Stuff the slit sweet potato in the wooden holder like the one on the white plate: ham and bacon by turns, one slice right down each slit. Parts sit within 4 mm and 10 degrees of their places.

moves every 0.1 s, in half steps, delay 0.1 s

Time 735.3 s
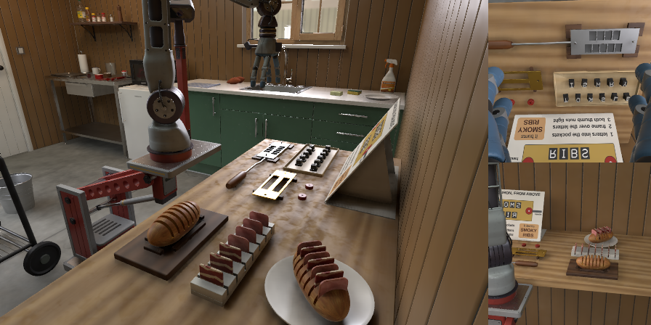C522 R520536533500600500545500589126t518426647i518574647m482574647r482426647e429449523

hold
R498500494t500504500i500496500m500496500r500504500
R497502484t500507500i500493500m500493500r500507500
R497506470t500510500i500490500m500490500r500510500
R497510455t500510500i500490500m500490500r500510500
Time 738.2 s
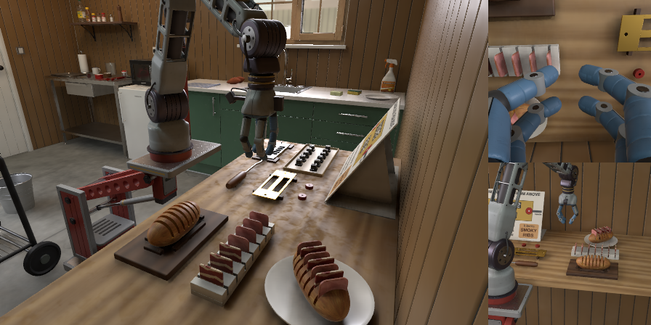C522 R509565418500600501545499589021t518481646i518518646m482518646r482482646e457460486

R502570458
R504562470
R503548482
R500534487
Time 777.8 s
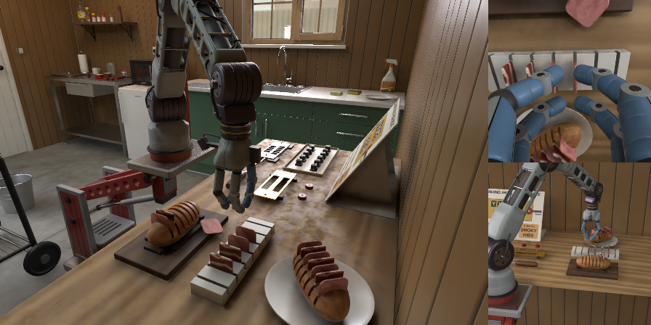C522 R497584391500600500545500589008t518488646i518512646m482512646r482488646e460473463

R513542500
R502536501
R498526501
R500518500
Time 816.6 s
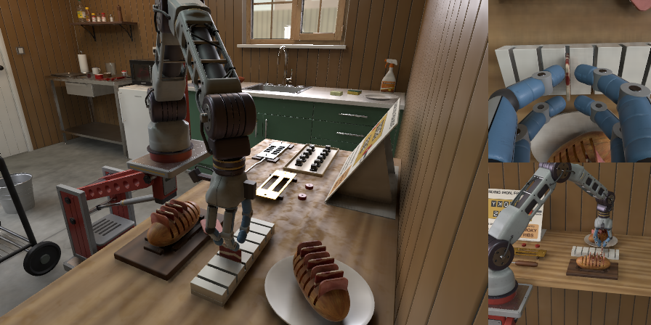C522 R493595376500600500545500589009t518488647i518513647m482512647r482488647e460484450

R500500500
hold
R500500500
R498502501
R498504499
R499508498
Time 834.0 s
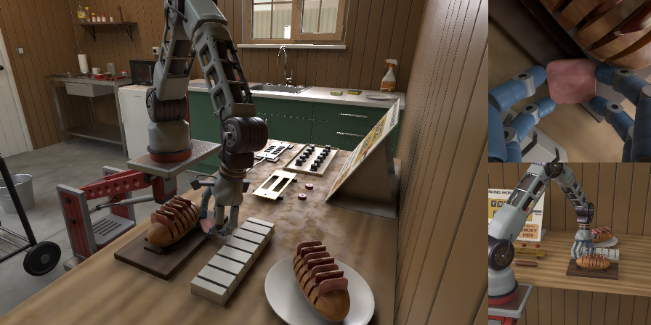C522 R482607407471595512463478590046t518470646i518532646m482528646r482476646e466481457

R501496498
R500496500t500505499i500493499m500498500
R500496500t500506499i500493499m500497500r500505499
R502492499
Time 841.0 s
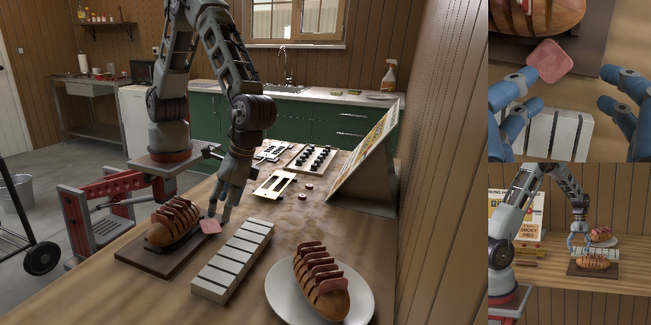C522 R487597410473596510528497596060t519462646i518538646m482538646r482463646e466475464

R484518482500514508500
R487522491500510506500
R491520496499506502500
R494516500
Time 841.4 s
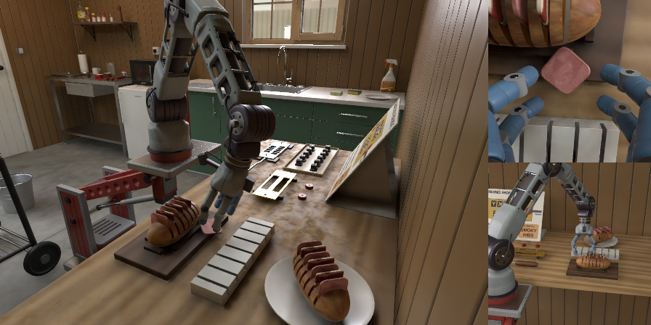C522 R484600406469594514537499593060t519462646i518538646m482538646r482463646e467480459

R496512501
R496508501
R498504501
R500502500
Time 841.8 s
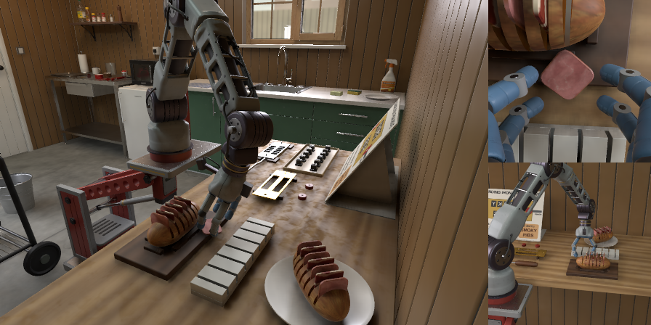C522 R483603406469594514538499592060t519462646i518538646m482538646r482463646e467481458

hold
hold
R500502500
R498502501
R496504499
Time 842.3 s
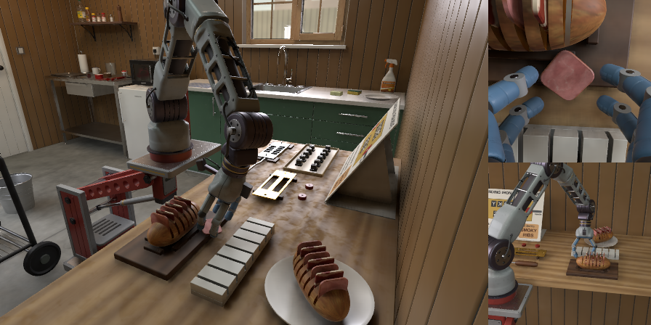C522 R483604406469594513538499592060t519462646i518538646m482538646r482463646e467481458

R496506499
R496510499
R496510501
R496510501
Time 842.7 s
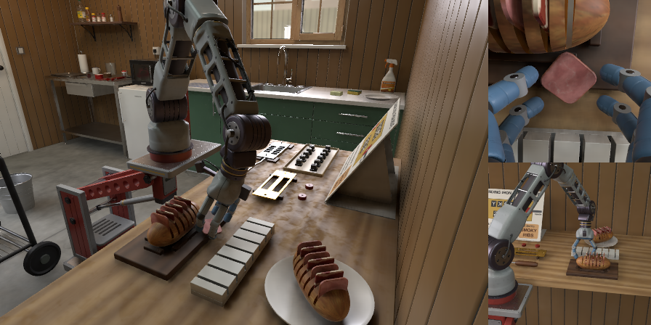C522 R482605406469594513538499592060t519462646i518538646m482538646r482463646e467481457

R496508501
R496508501
R498508501
R498508501
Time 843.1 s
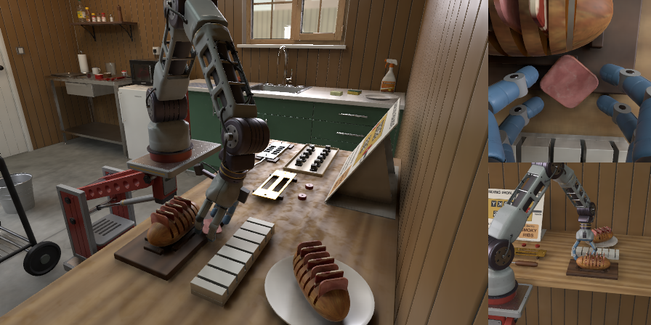C522 R481607406469594513538499592060t519462646i518538646m482538646r482463646e467482456

R498506501
hold
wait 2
Rt500503500i500497500m500497500r500503500
Rt500507500i500493500m500493500r500507500
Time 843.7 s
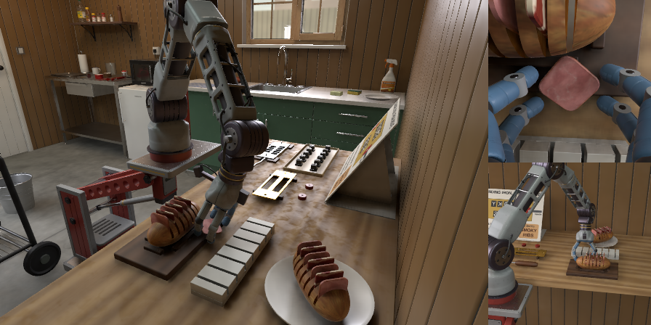C522 R481608406469594513538499592060t519462646i518538646m482538646r482463646e467482456

Rt500510500i500490500m500490500r500510500
Rt500511500i500488500m500488500r500511500
Rt500505500i500496500m500496500r500503500
Rt500503500i500494499m500494499r500505499
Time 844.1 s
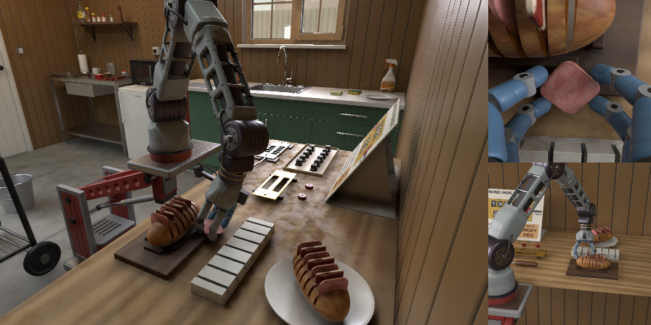C522 R481608406469594513538499592039t519473646i518528647m482527647r482472646e467482456

Rt500503499i500492498m500493498r500508498
hold
Rt500506498i500492498m500493498r500509498
Rt500506499
Rt500505499
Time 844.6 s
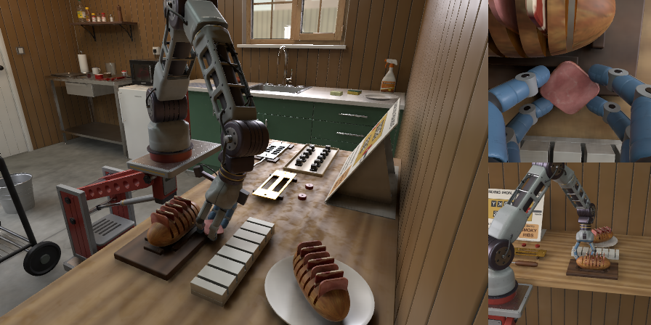C522 R481608406469594513538499592036t519474646i518526646m482526646r482474646e467482456

hold
Rm500493499
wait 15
R500498500
hold
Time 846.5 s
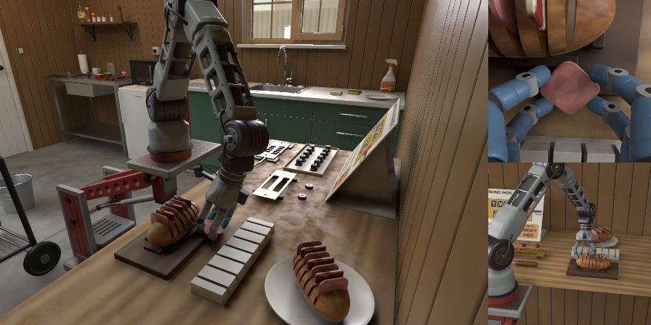C522 R481608406469594513538499592036t519474646i518526646m482526646r482474646e467482456

R502494499
R502494501
R502492501
R502492499
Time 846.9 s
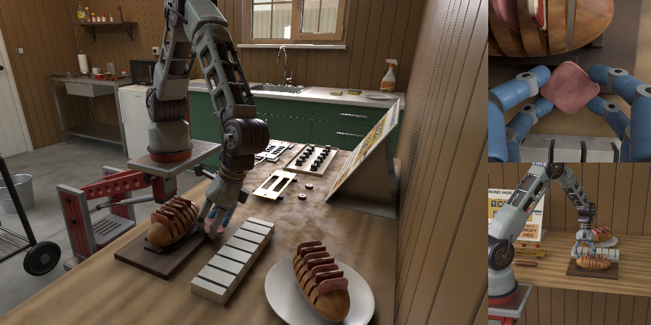C522 R481607406469594513538499592036t519474646i518526646m482526646r482474646e467482456

R503490497
R504492499
R502494501
hold
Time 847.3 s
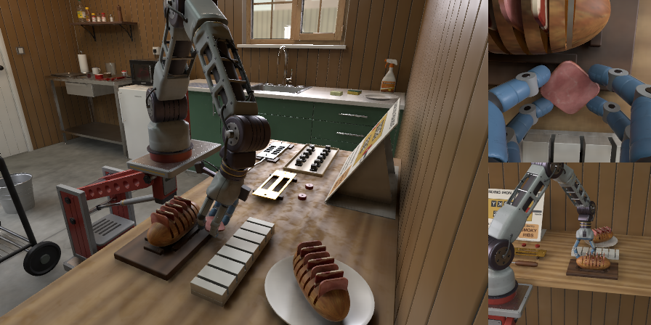C522 R482605406469594513538499592036t519474646i518526646m482526646r482474646e467481457

hold
hold
R499498498
R501498498
R503496497
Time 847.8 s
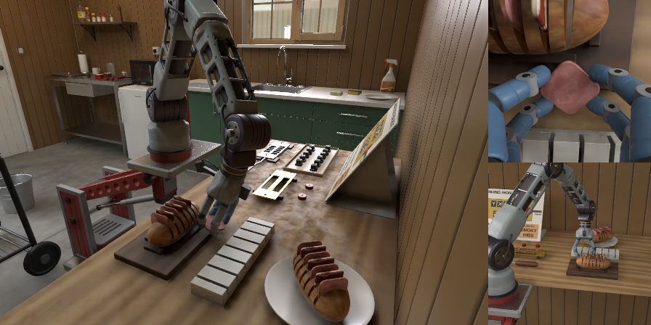C522 R482605406469594513538499592036t519474646i518526646m482526646r482474646e467481457

R504494499
R504492499498508501500
R506490500498516501500
R506488500496520501500
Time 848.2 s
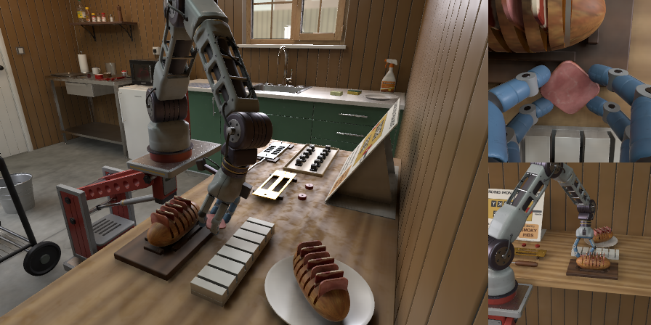C522 R483603406469594514541500591036t519474646i518526646m482526646r482474646e467481457

R506488500496522501500
R506488500496524499500
R508490500496526499500
R509488502496526499500
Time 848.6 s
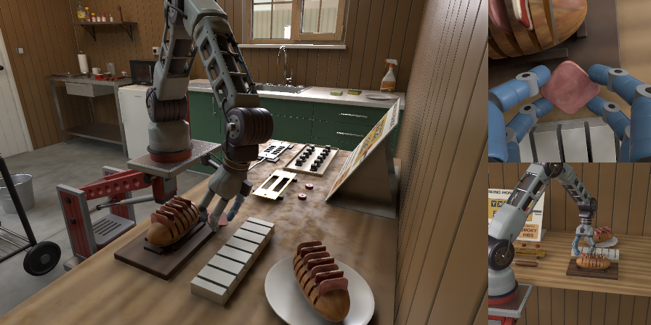C522 R484601406472595516556503583036t519474646i518526646m482526646r482474646e466480458

R511490501496528501500
R510490499494528502500
R510496499494530500500
R511496501494530500500
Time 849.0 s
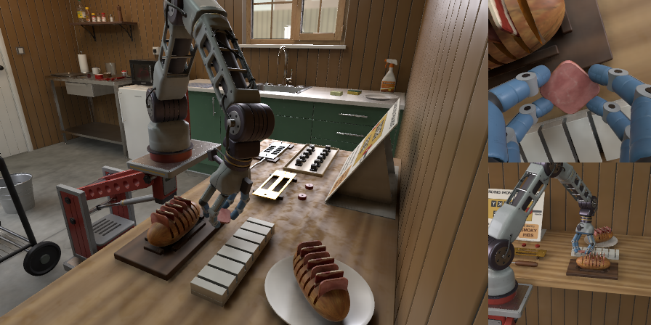C522 R486599406474595518571506570036t519474646i518526646m482526646r482474646e466480458

R513496502494532500500
R515496502494532500500
R513496500496532499500
R513498500496534501500
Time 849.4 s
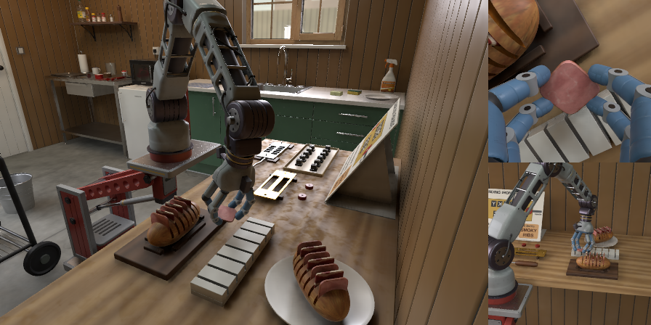C522 R489598406479596519585509552036t519474646i518526646m482526646r482474646e466479459

R513500502494534500500
R513500502492534500500
R513500502494534500500
R514502504494536500500
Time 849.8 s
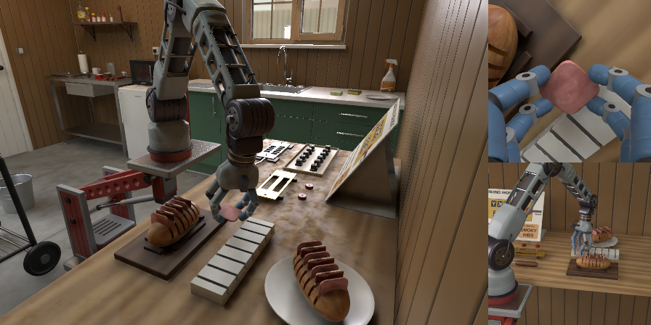C522 R492598406483597519595511529036t519474646i518526646m482526646r482474646e465479459

R514502504494536500500
R514500504494536500500
R513500502494536500500
R513498500494536500500
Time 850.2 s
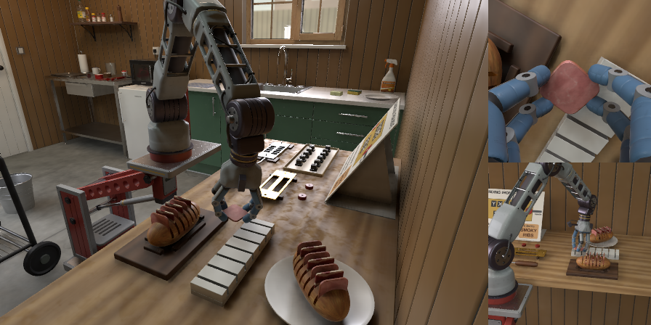C522 R495598407488598519599511503036t519474646i518526646m482526646r482474646e465478460

R515498500494536500500
R515498502494536500500
R514500504492536500500
R514500504492536500500
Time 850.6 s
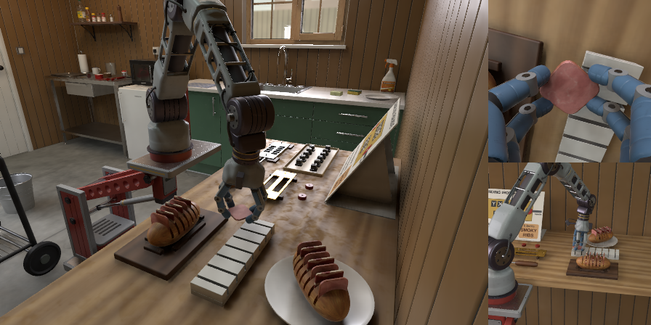C522 R498598407493598516597511477036t519474646i518526646m482526646r482474646e465477461

R514500504494534500500
R513498502494534500500
R511498503494534502500
R512498505494534502500
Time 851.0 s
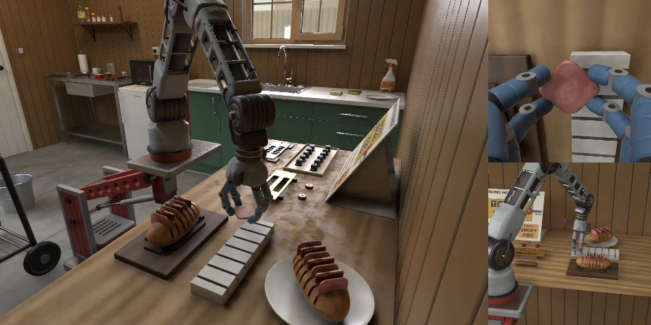C522 R501598408496599513588510453036t519474646i518526646m482526646r482474646e465476462

R514502504494534500500
R515500502494532500500
R515500502494530500500
R515500502494530500500
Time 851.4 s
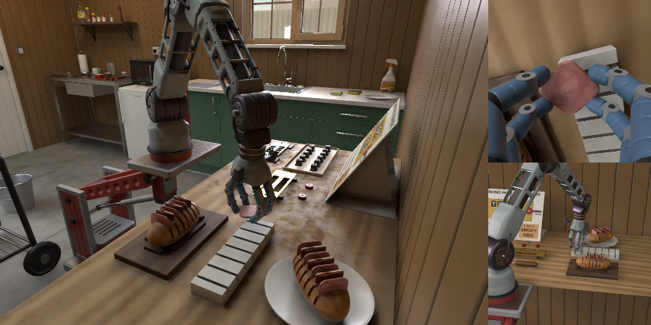C522 R504598409498600509574508433036t519474646i518526646m482526646r482474646e466475464

R514500504494530500500
R514500504496530499500
R514500504496528499500
R513502502496526501500
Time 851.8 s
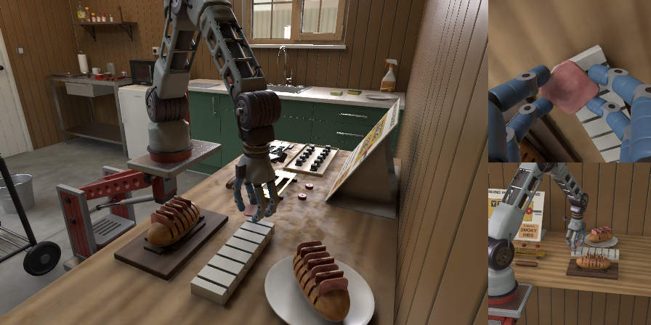C522 R507598409500600505558504418036t519474646i518526646m482525646r482474646e467474466

R513504502494526502500
R513506500494524500500t499505499i501493499m501493498r501508499
R511508501496522499500
R506510500496522499500
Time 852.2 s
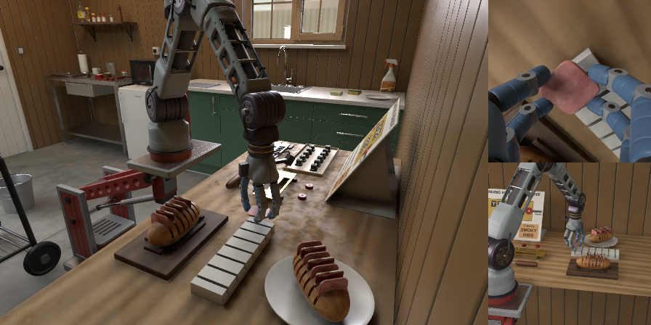C522 R509599410500600502542502409036t519474646i518527646m482526646r482474646e468474467

R502514501496520501500i501493498m501493498r501508498
R501514502498512501500i501493498m501493498r501508498
R500514500i501493498m501493498r501508498
R500510500
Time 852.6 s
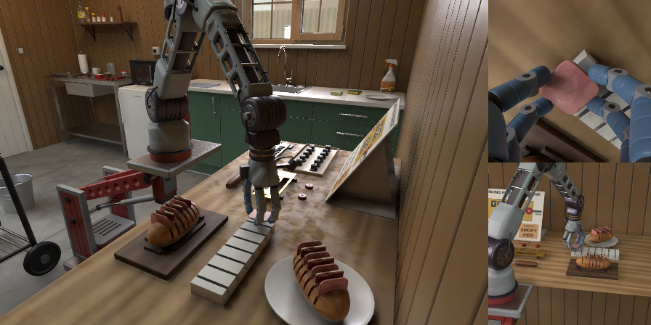C522 R510602410500600500531500405036t518474646i518526646m482526646r482474647e469475467

R500508500
R501506502
R500504500
R500502500
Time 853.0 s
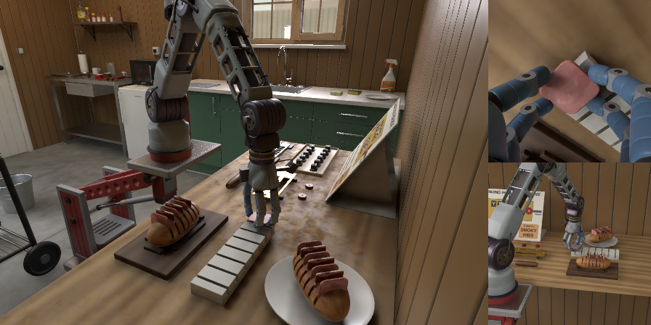C522 R510603410500600500532500405036t518474646i518526646m482526646r482474647e470476466

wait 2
Rt500502499i501496499m501496499r501504499
Rt500501500i500499500m500499500r500501500
Rt500499500i500501500m500501500r500499500
hold
Rt500499500i500501500m500501500r500499500
Rt500499500i500501500m500501500r500499500
Rt500495500i500505500m500506500r500494500
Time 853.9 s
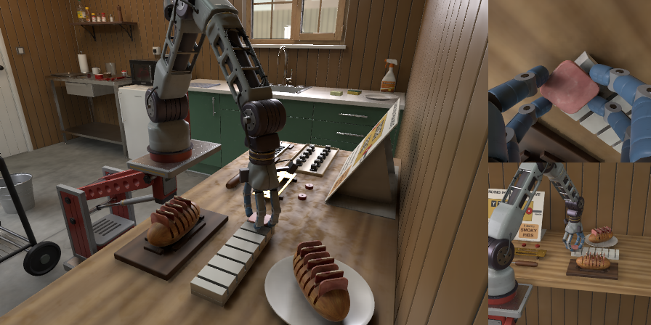C522 R510603410500600500532500405040t518472646i518528647m482527646r482472647e470476466

Rt500490500i500509500m500510500r500490500
Rt500493500i500507500m500508500r500492500
Ri500504500m500504500r500496500
hold
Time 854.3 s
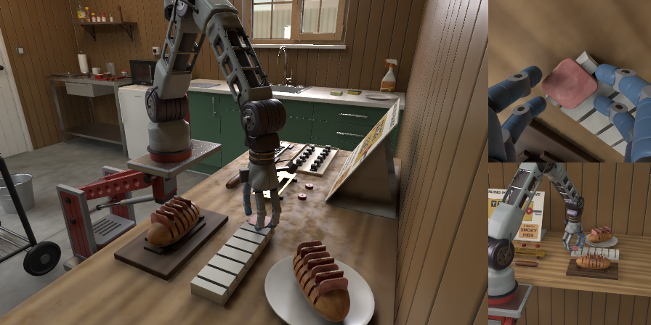C522 R510603410500600500532500405055t518464646i518535647m482535646r482465647e470476466

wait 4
R501498502
R501494502
R501488502
R502484499
R502482501
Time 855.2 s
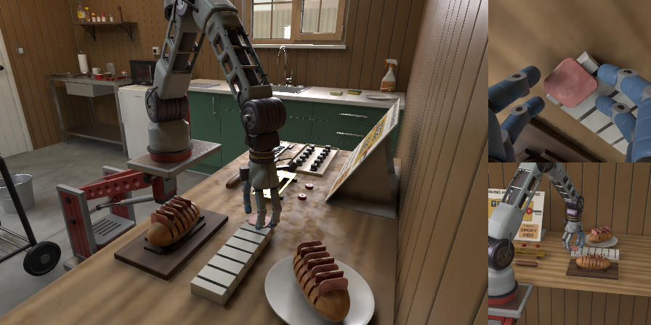C522 R510602410500600500532500405056t518464646i518536647m482536646r482464647e469475466

R501482502
R500484500
R499486498
R499490498
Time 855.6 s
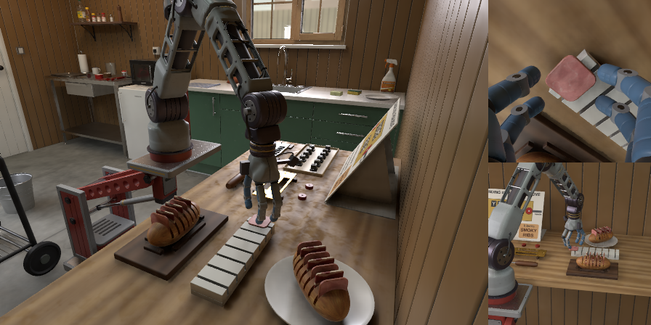C522 R510599410500600500532500405056t518464646i518536647m482536646r482464647e468474468

R500494500
hold
hold
R501500502494506502500t500503500i500497500m500497500r500504500
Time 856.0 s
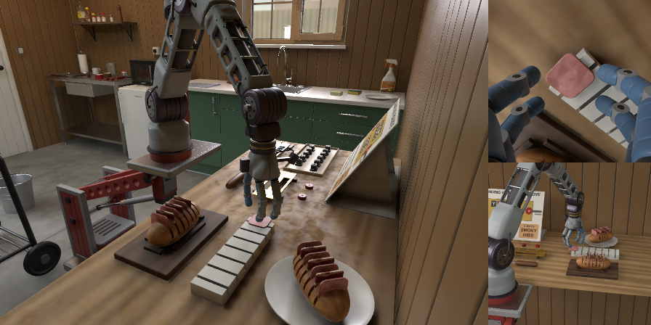C522 R510597410500600500532500405056t518464646i518536647m482536646r482464647e468473468

R502500506488510501500t500507500i500493500m500493500r500507500
R505498509484514501500t500510500i500490500m500490500r500510500
R507498510482516501500t500511500i500488500m500488500r500511500
R506498515480520502500t500511500i500489500m500489500r500512500
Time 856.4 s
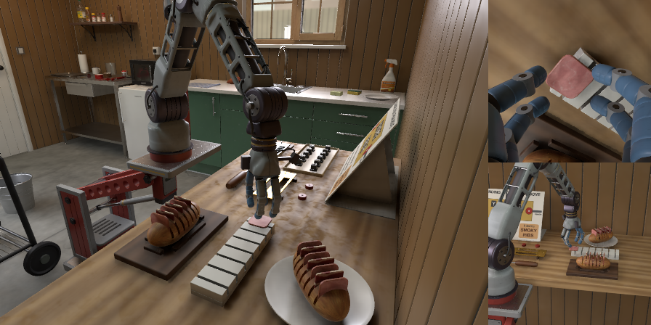C522 R511597411499600491524492403041t518472646i518529647m482529647r482471647e468472471

R508498519478522502500t500503500i500495499m500495499r500506499
R508498519475522501500i500499500m500499500r500501500
R508500521473522502500t500501500i500498500m500498500r500502500
R509502522471524502500t500503499i500496499m500496499r500504499
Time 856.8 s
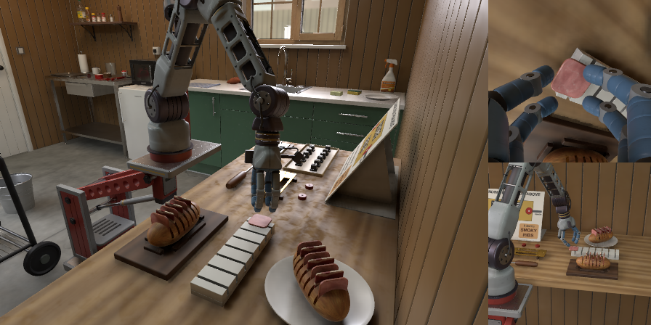C522 R512597414496597475509476403028t518477646i518522646m482522646r482479646e470469477

R513506521471526502500t500508498i500490497m500490497r500511497
R511510518473526502500t500501500i500499500m500499500r500501500
R508516514473526502500t500501500i500498500m500498500r500503500
R506518513471524502500t500498502i500504502m500504502r500496502
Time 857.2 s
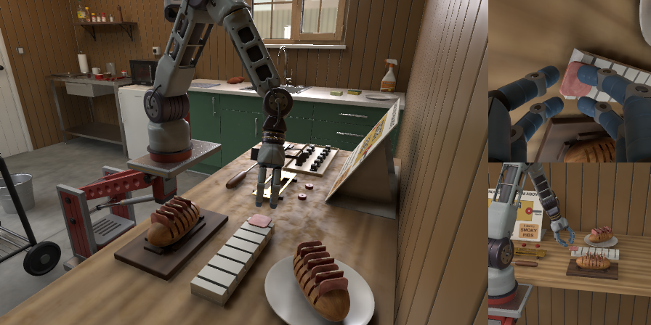C522 R514598417488590459493458410018t518482645i518516645m482516645r482484645e475468483

R505520511471524502500t500499501r500497501
R505520511473524502500i500502501m500502501
R505522509475522501500
R503518503477520500500
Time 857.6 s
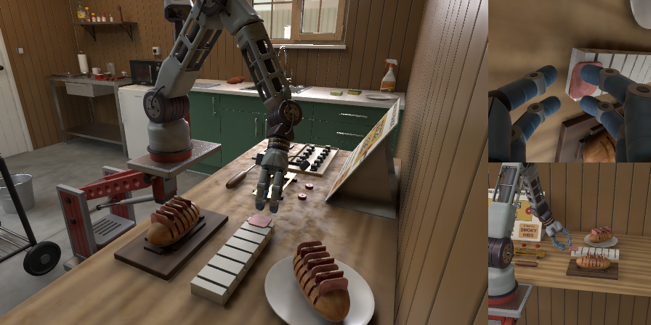C522 R515602419479581445480441422022t518481647i518519647m482519646r482481647e483473484

R499518496480518502500
R496514493482516501500
R495510491485514500500
R495504489492508500500
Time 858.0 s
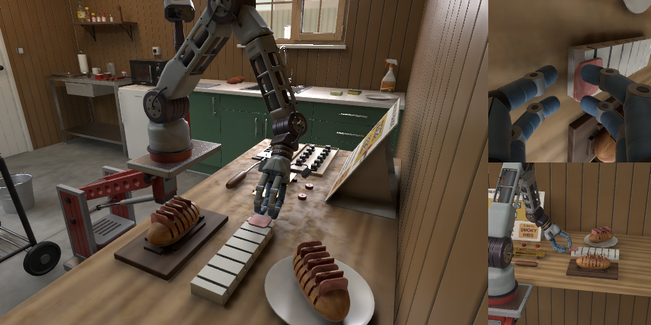C522 R515605419471572437471431434022t518481647i518519647m482519646r482481647e490478484

R492502488
R493502492
R494502493
hold
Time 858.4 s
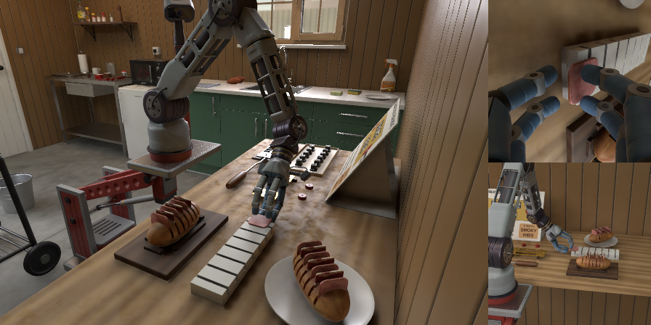C522 R513605416470571436470429436022t518481647i518519647m482519646r482481647e491480483

hold
hold
R499500496
R500500492
R497500490
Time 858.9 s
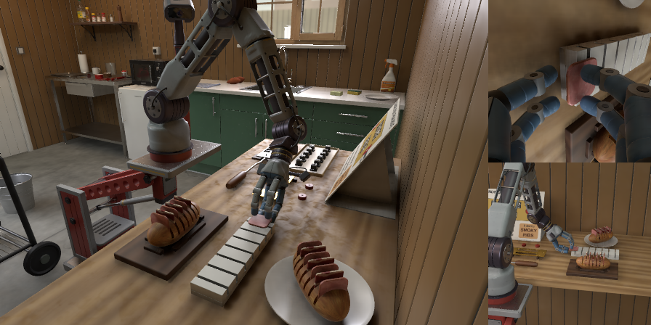C522 R513605416470571436470429436022t518481647i518519647m482519646r482481647e491480482

R497500488
R494500487
R494500487
R495500491
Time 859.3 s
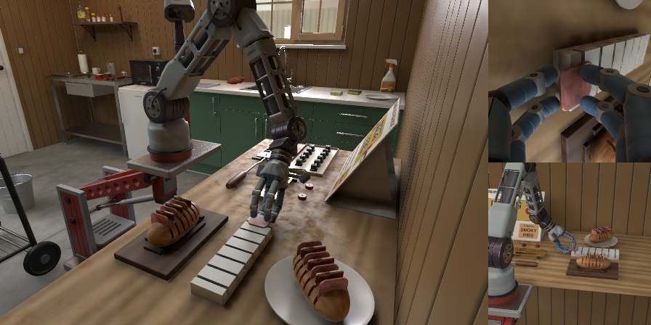C522 R512605413470571436470429436022t518481647i518519647m482519646r482481647e491480481

R496498495
hold
R499496498
R499494498
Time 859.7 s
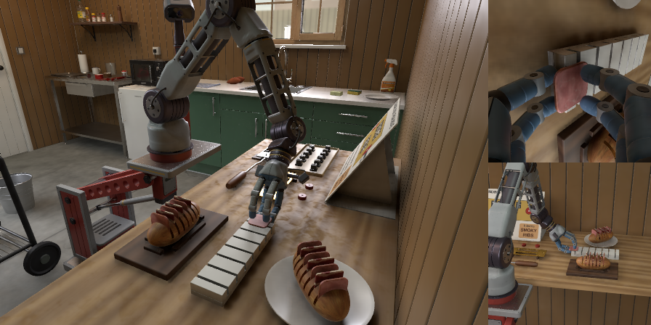C522 R511605412470571436470429436022t518481647i518519647m482519646r482481647e490480480

R499492498
R499492498
R500492500
R500490500
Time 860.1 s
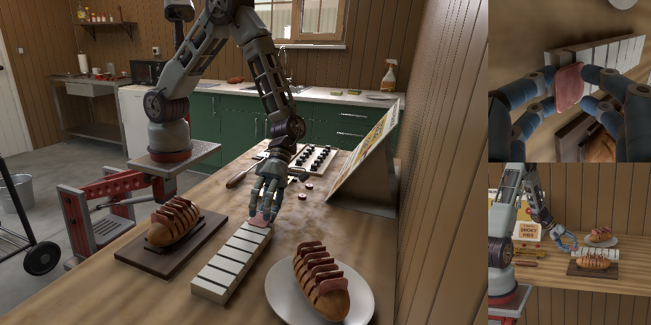C522 R511603412470571436470429436022t518481647i518519647m482519646r482481647e489479481

R500492500
R499492498
R499492496
R499492496
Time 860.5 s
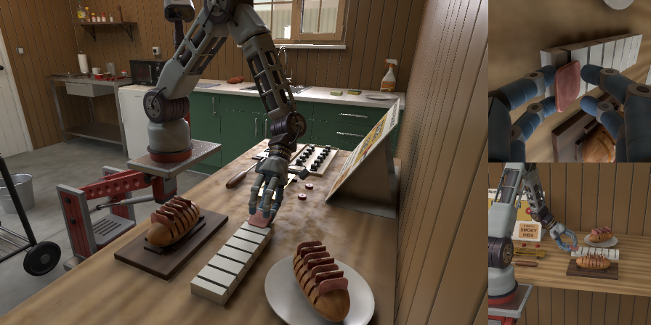C522 R511602412470571436470429436022t518481647i518519647m482519646r482481647e488478481

R499492496
R497492497
R497494497
R498496499
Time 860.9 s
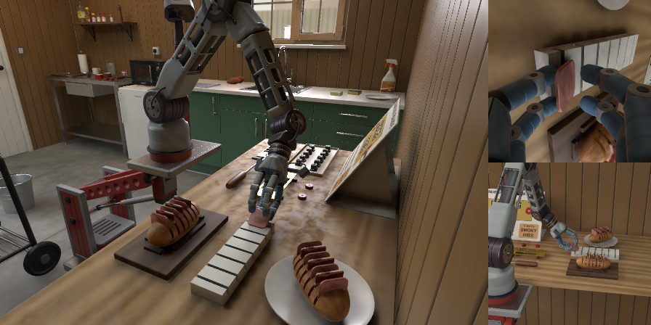C522 R511600411470571436470429436022t518481647i518519647m482519646r482481647e487477481

R499496498
hold
R500498500
hold
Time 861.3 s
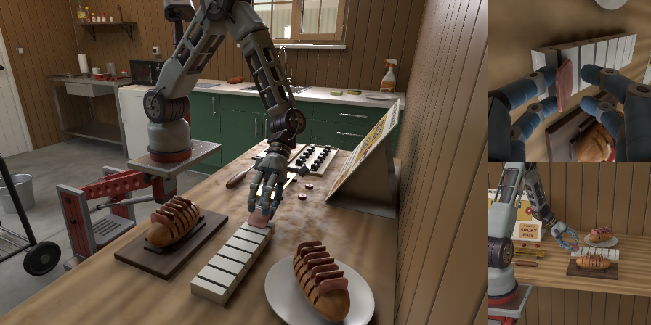C522 R511599410470571436470429436022t518481647i518519647m482519646r482481647e487477481

hold
Rt500502500i500498500m500499500r500502500
Rt500505500i500495500m500495500r500505500
R499500498t500505500
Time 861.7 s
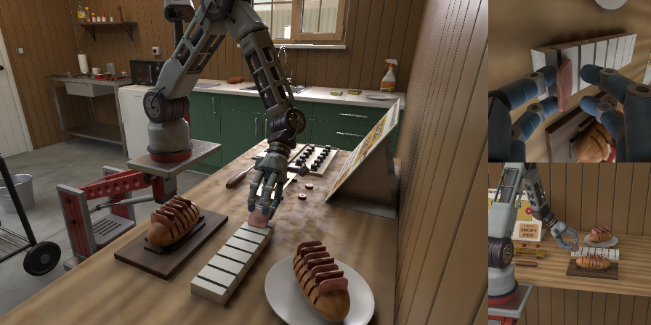C522 R511599411470571436470429436020t518482647i518518647m482518646r482482647e487477481

Rt500505500i500495500m500495500r500505500
R499498498t500505500i500495500m500495500r500505500
Rt500505500i500495500m500495500r500505500
Rt500505500i500495500m500495500r500505500
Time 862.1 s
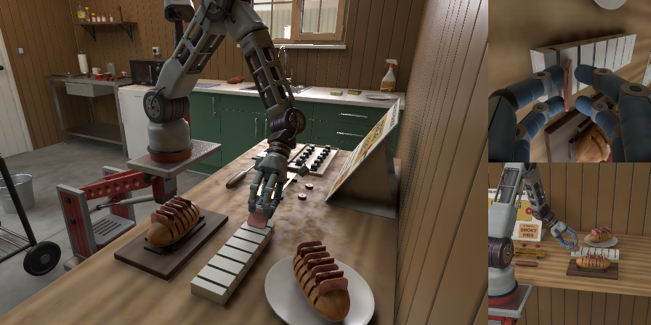C522 R511599410470571436470429436007t518489647i518512647m482512647r482488647e486477481

Rt500505500i500495500m500495500r500506500
Rt500505500i500495500m500495500r500506500
Rt500502499i500497499m500498499r500503499
R499500502t500505497i500491496m500492496r500507496
